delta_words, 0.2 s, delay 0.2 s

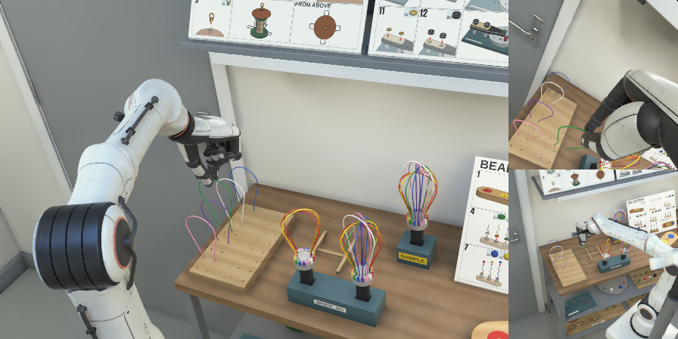R -205 774 1093, 0 100 2, 53 -1 85, 0, tips 22 56 177, 23 76 178, 9 62 100, -14 58 88, -30 56 80. Base. Camera 1098, -8 57 81, 99 14 0

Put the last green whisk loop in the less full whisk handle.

R right 35 up 34 near 12 tipnear 1 ccw 15t500502500i500497499m500500501r500500500l500500500 B500500500
